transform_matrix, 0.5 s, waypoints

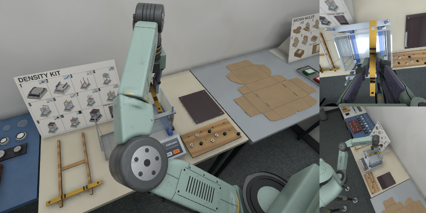R 702 -17 1114, 0 0 -100, -38 -92 0, 14. Base. Camera 325 251 1542, 50 -41 -76, -62 -79 1
matrix: 0.924 -0.382 -0.002 0.702 -0.382 -0.924 0.004 -0.017 -0.003 -0.003 -1.000 1.114; gripper: 0.014
base: 0.000 0.000 0.000

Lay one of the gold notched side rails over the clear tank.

matrix: 0.965 -0.262 -0.003 0.703 -0.262 -0.965 0.002 -0.066 -0.004 -0.001 -1.000 1.102; gripper: 0.000
